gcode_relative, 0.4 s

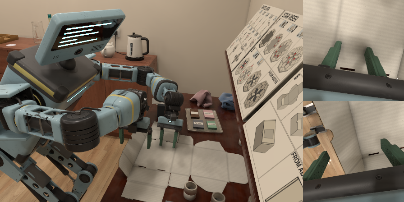R 466 -63 69, 0 0 -100, 100 -3 0, 108. L 591 38 18, -1 -42 -91, -100 3 0, 50. Base. Camera 697 -872 669, -18 88 -43, 97 22 4

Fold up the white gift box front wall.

T1 G91 G1 X-4.5 Y-3.1 Z-0.8 A0.0 B-0.1 C0.5 S69.9
T2 G91 G1 X-0.5 Y0.2 Z-0.5 A0.7 B0.0 C0.2 S50.1
